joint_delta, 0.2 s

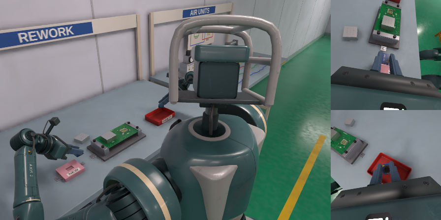R joints 34 60 -13 94 -90 74 -33, 538 -353 91, 52 51 -68, 71 -70 1, 21. L joints 47 33 -26 89 -88 91 -51, 515 135 74, 3 -76 -65, -100 -4 1, 21. Torso joints 316. Base. Camera -220 422 655, 60 -64 -49, -72 -69 1

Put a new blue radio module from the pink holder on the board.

R499500500500500500499479 L534447468504467481550479 B500500500
